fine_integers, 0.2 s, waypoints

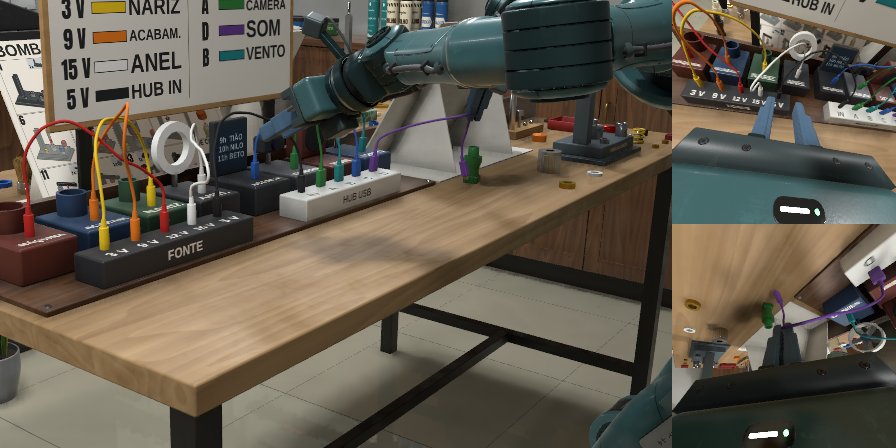R 477 -127 150, 42 -36 -83, 64 77 0, 2. L 496 374 182, 86 -5 -50, -6 -100 -1, 26. Base. Camera -236 1257 385, 56 -78 -27, -81 -59 3
47686,-12729,15046,8832,24245,-2684,224,49611,37382,18215,26984,-870,15565,2608,0,0,0

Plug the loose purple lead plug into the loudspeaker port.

47339,-12071,14989,10676,23542,-3344,0,49612,37388,18227,26977,-873,15569,2608,-1,22,0
